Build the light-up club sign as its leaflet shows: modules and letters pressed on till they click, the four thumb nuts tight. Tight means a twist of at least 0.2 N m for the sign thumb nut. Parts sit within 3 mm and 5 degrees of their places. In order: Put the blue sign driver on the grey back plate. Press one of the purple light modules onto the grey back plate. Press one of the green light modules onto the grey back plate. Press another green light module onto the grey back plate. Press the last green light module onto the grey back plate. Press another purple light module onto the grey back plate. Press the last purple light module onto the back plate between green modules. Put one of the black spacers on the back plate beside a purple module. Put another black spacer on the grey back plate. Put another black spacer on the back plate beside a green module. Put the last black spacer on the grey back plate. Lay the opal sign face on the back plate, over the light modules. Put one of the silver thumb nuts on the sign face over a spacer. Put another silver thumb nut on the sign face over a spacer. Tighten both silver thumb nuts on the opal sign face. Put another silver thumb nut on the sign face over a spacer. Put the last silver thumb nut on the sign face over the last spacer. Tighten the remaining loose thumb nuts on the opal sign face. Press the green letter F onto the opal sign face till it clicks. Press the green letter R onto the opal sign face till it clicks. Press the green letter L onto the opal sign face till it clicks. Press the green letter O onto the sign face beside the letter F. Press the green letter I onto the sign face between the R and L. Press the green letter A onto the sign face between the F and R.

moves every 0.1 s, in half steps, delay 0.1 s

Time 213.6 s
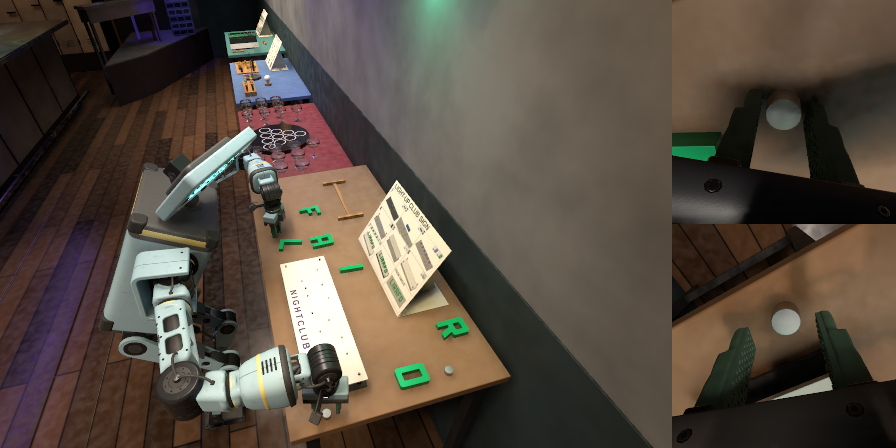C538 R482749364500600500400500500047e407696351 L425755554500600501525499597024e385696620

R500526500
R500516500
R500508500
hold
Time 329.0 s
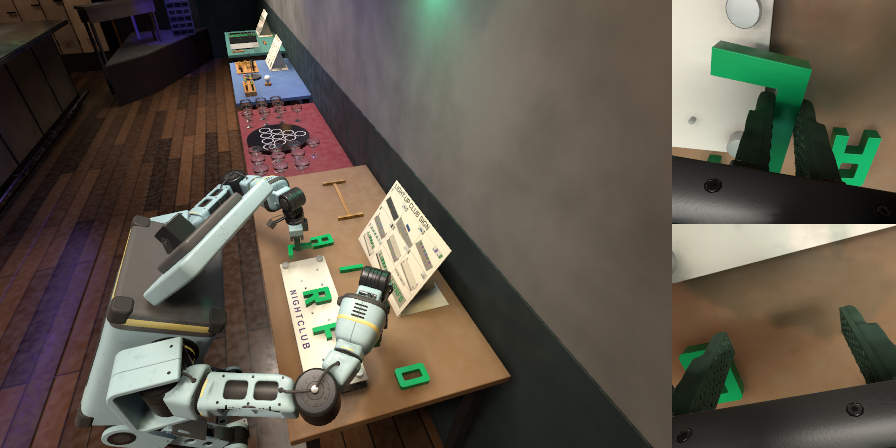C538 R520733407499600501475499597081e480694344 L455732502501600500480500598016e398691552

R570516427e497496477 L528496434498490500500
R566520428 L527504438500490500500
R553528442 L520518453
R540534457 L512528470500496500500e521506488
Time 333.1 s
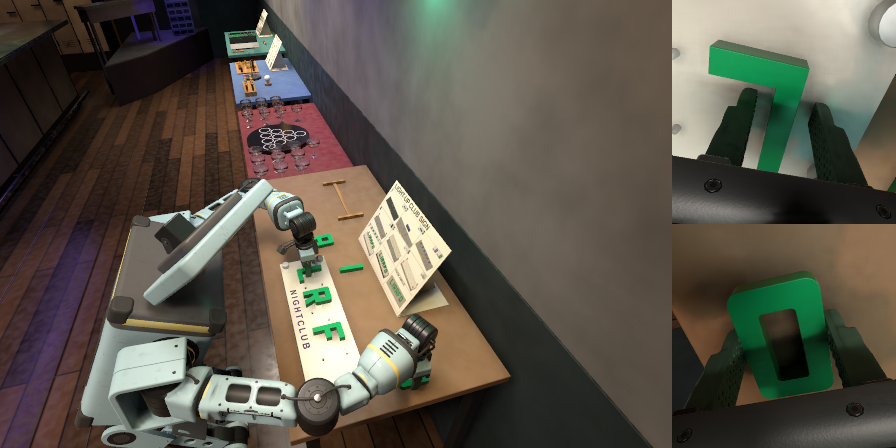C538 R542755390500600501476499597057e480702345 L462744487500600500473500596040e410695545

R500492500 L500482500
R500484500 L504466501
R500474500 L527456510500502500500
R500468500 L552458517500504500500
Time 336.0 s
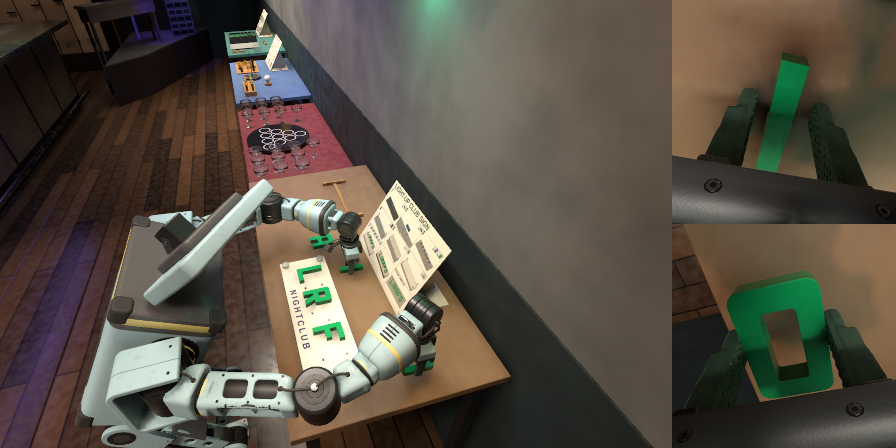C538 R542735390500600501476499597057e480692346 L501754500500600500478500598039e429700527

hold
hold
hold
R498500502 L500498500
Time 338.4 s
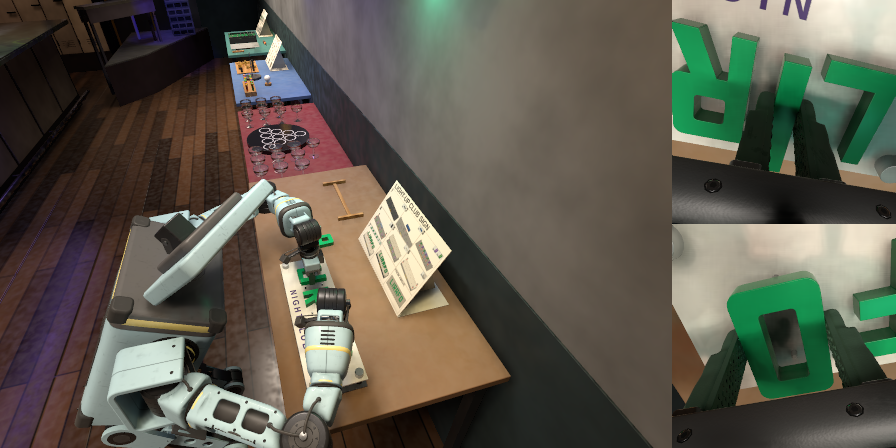C538 R487737401500600501473499596057e476697326 L468737469500600500473500596016e424692533

hold
hold
R500510500 L498512500500498500500
R498522500 L498522500e497506504
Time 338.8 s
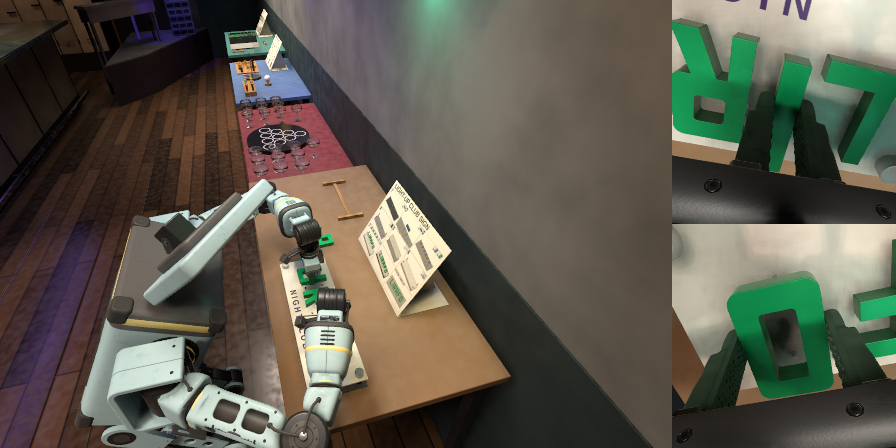C538 R487738401500600501473499596057e475698326 L467738469500600500472500596016e424693533

R498522500 L500520500e497502504
R500514500 L502510498
R500510500500502500500 L500510500
R500508500 L500510500
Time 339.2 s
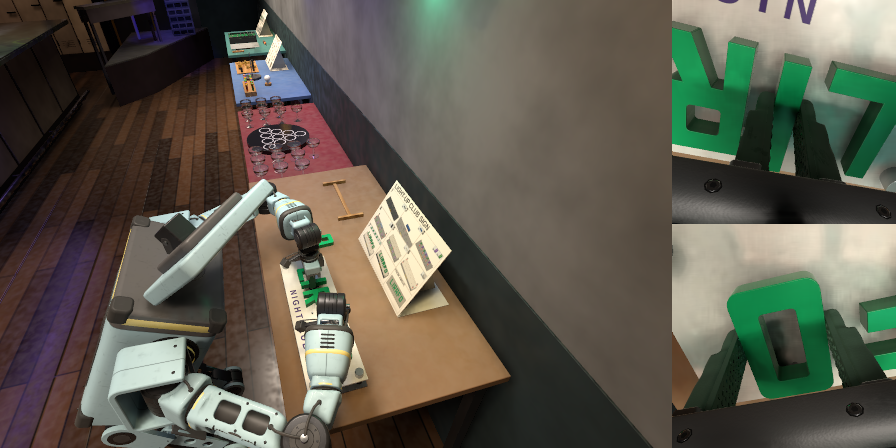C538 R487742401500600501474499596057e475700325 L467741469500600500472500596016e424694533

R500508500 L500510500
R500510500 L500510500
R500510500 L500508500
R500508500 L500508500
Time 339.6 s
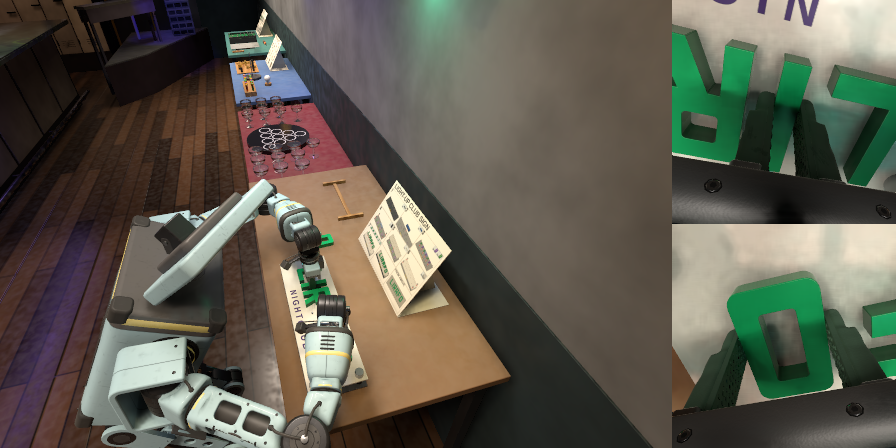C538 R487743401500600501474499596057e475701325 L468743469500600500472500596016e424695533

hold
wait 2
R500502500 L500502500
R500498500 L500500500
hold
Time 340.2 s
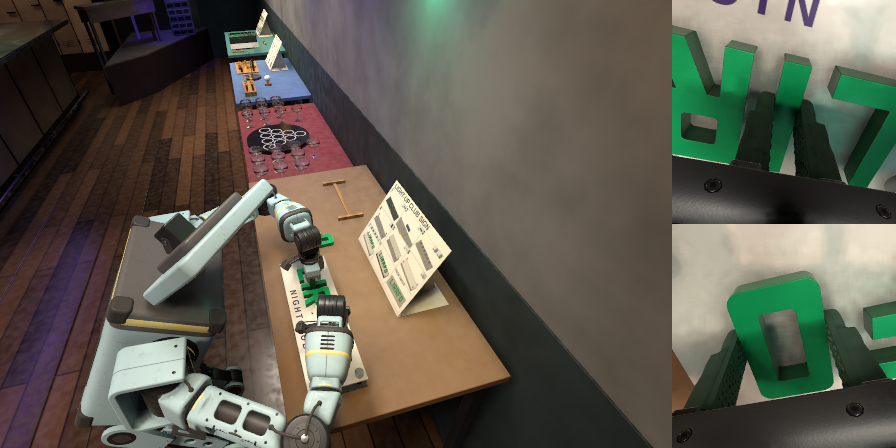C538 R487744401500600500474500596057e475701326 L468743469500600500472500596016e424695533

hold
hold
R500498500500500500515 L500500500500500500515
R500498500500500500510 L500500500500500500512
hold
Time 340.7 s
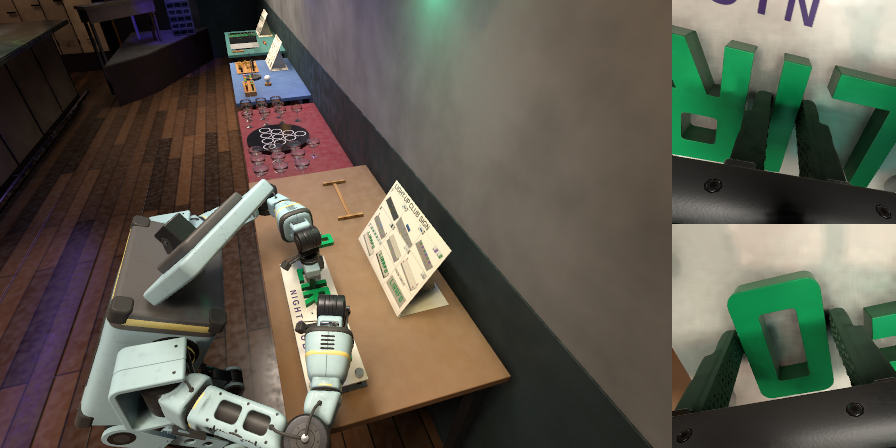C538 R487743401500600500474500596067e475701326 L468743469501600500472500596028e424695533

hold
L500490500
R500498500 L500472500
R500496500 L499460516
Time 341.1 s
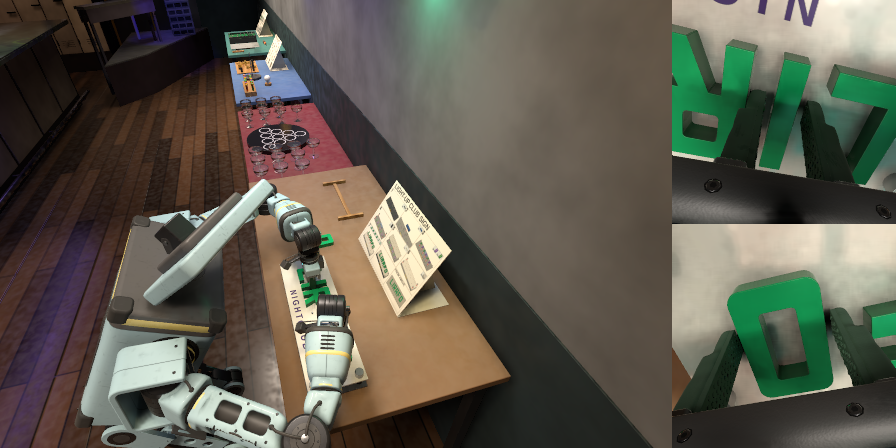C538 R487743401500600500474500596067e475701326 L467739469500600500472500596028e424693533

R500494500 L499458545500498500500
R500492500 L497464573
R500490500 L497476591500498500500
R500490500 L498486600e439494549
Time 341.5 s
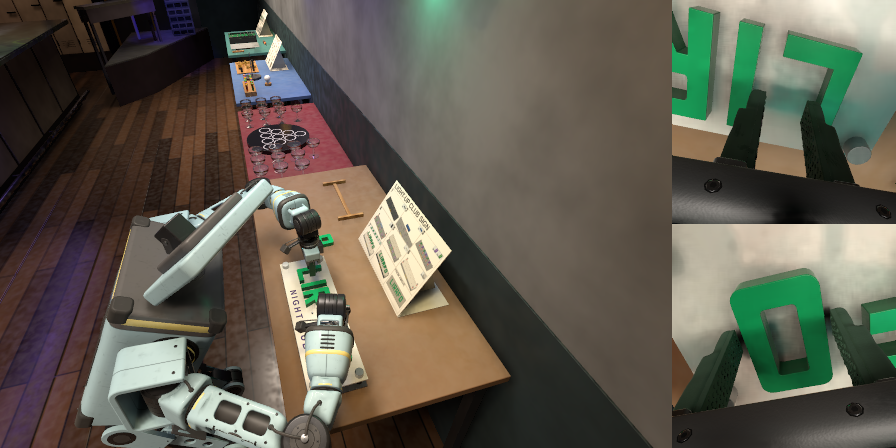C538 R487741401500600500474499596067e475700326 L467733483501600500471500596028e416691540

R500492500 L497492604500498500500
R500492500 L497496604
R500490500 L495502601
R500490500 L497504602502498500500
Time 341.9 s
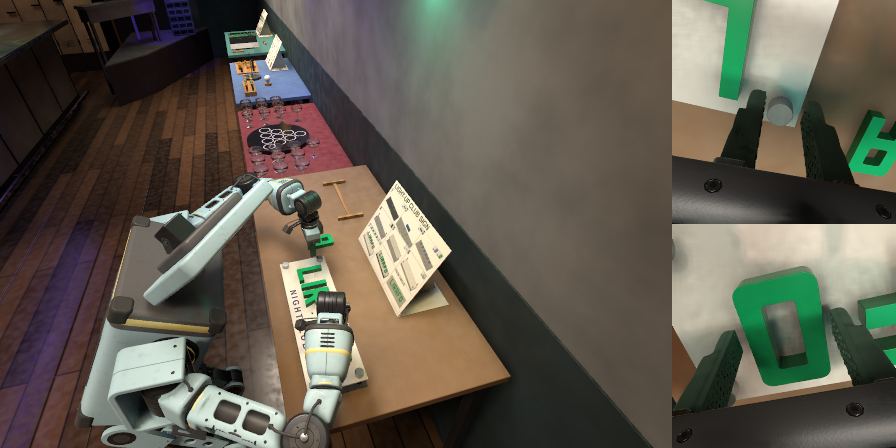C538 R487739401500600501474499596067e475699326 L466732506501600499470501595028e403692549

R500492500 L497508602502496500500e450502524
R500492500 L497514604e453500521
R500492500 L497518602500498500500
R500492500 L496526587
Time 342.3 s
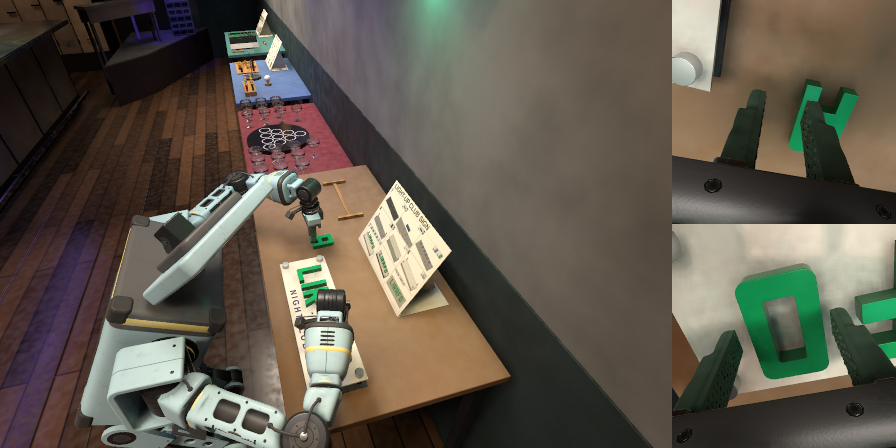C538 R487738401500600500474500596067e475698326 L466735528500600499468501595028e393692553

R500492500 L498534567
R500494500 L500534541
L498530518
R500498500 L499522504
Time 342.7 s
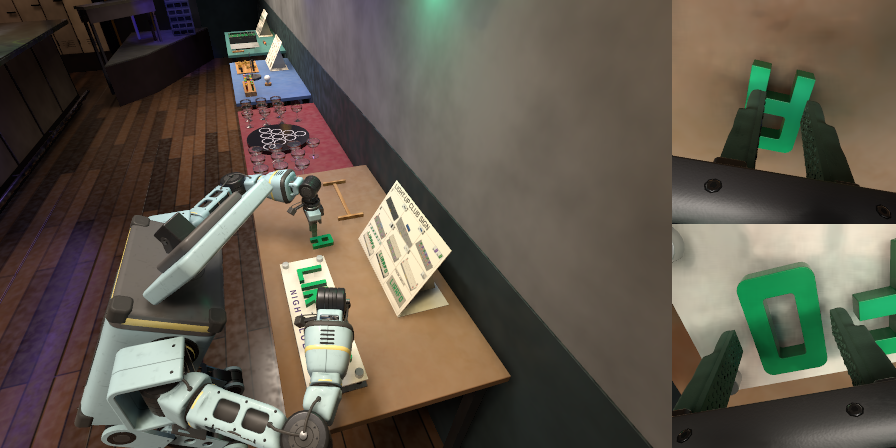C538 R487736401500600500474500596067e476697326 L465742539500600499468501595028e390695555

L500514498
hold
hold
hold
L500500500500498500540
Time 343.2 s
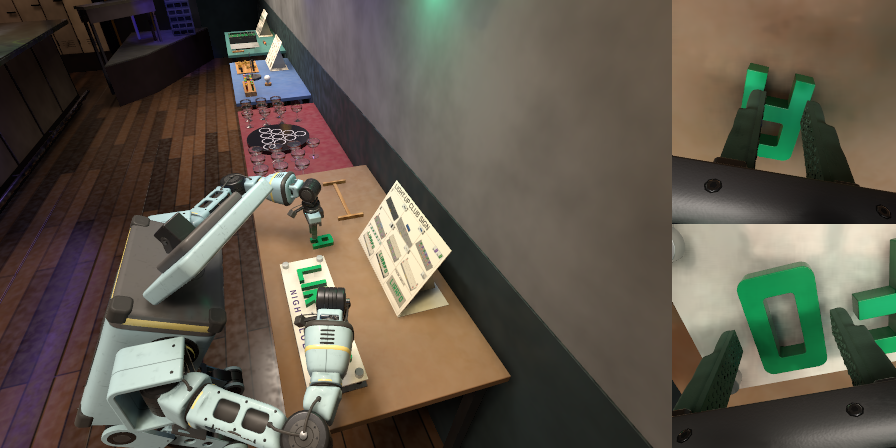C538 R487736401500600500474500596067e476697326 L466744538500600500468500595028e390696555

L500500500500498500540
L500500500500500500540
L500500500500502500531
hold
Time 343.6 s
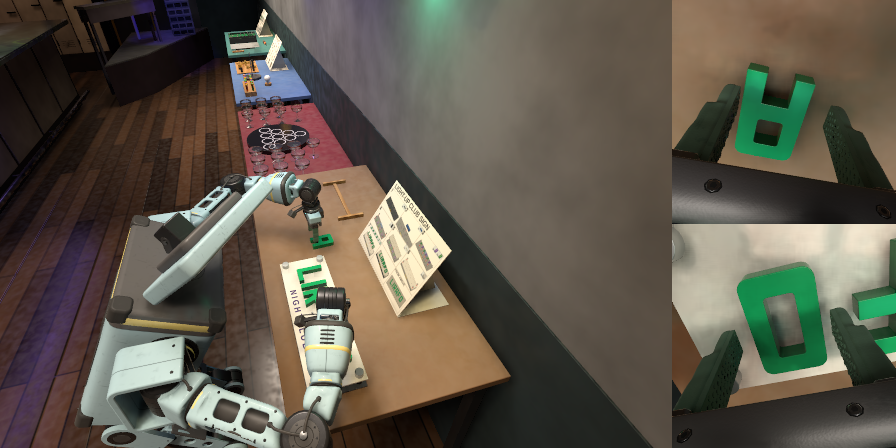C538 R487736401500600500474500596067e476697326 L466744538500600500468500595081e390696555

hold
L514510503
L537530508
L539542508500502500500
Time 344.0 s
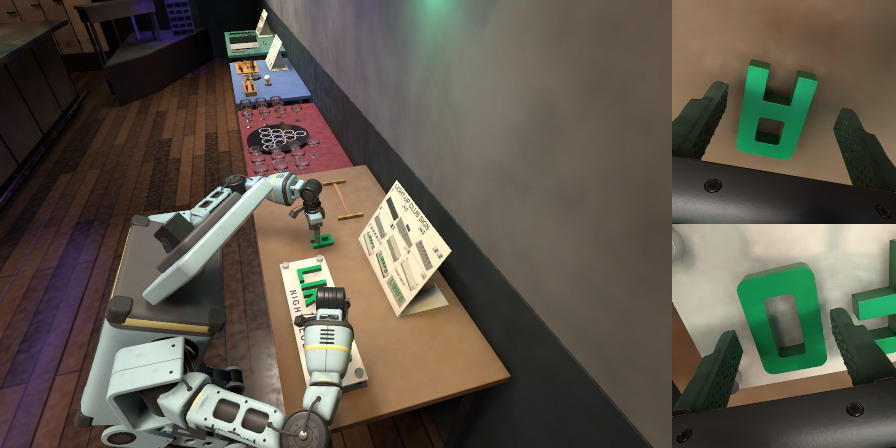C538 R487736401500600500474500596067e476697326 L469746539500600499468501595081e393697553

L522542504
L504532501
L498522500
L500514500
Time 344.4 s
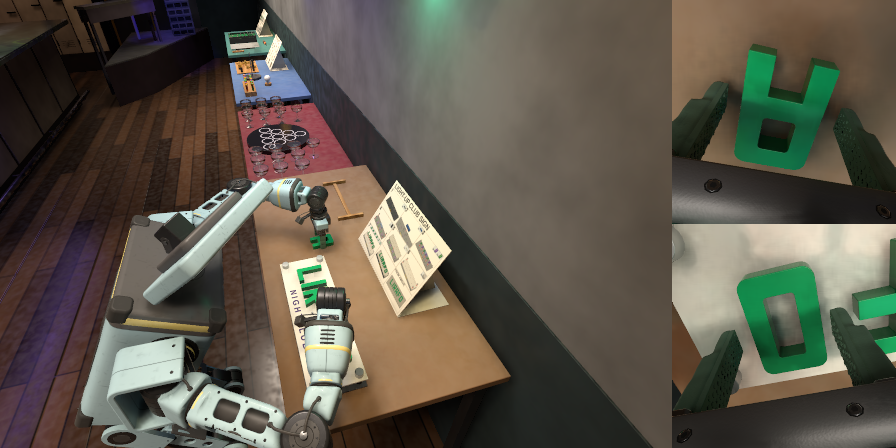C538 R487736401500600500474500596067e476697326 L472754540500600499469501595081e395700553

hold
hold
hold
L498500500500500500460
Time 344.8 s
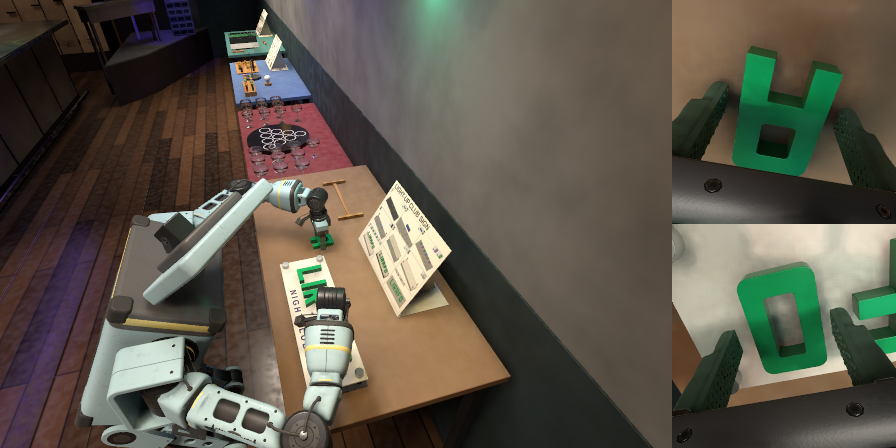C538 R487736401500600500474500596067e476697326 L472755540500600499469501595081e395700552

L500500500500500500460
L500500500500500500460
L500500500500500500460
L500496500500500500490
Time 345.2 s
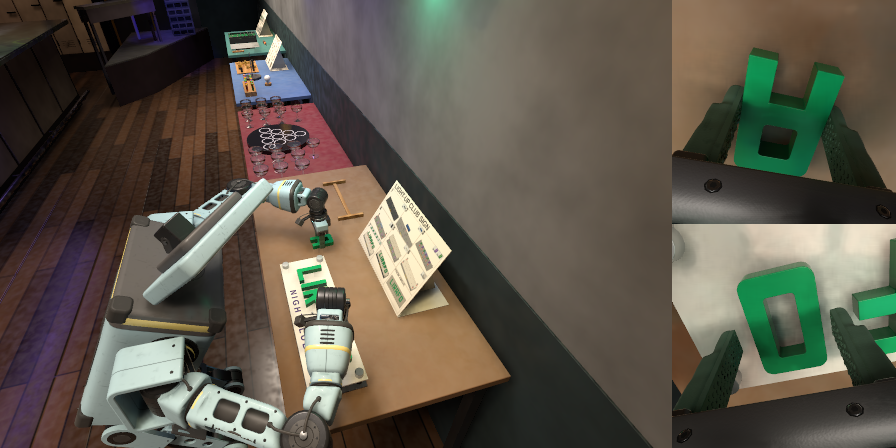C538 R487736401500600500474500596067e476697326 L472755540500600500469500595057e395700553

R500498498 L500482500500500500490e498486502
R500494498 L501462494500500500490
R503492495 L501444478
R506492489 L503432458
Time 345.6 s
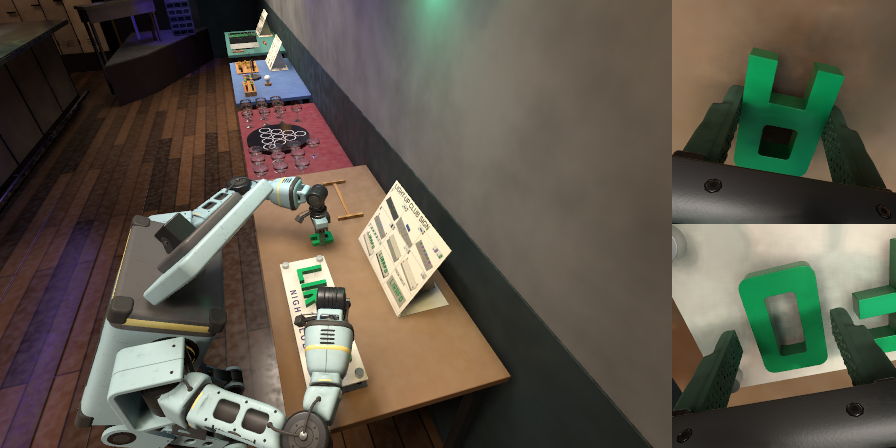C538 R487735400500600500474499596067e476697326 L472747537500600500469501595057e396697552

R507496485 L503434435
R508498483 L505442415
R506500483 L505454405500502500500e534478483
R506500483e493494482 L504464401e537478479
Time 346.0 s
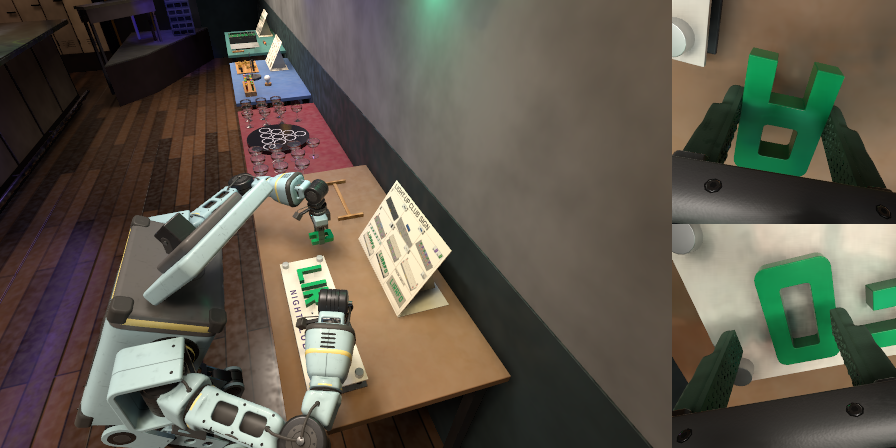C538 R489735397500600500474499596067e474697323 L473735520501600500469500595057e402692550

R508502483 L505472399e544486474
R508502483 L507478399e549490469
R508502483 L505482395e550488465
R508500483 L505484395500502500500e551488462
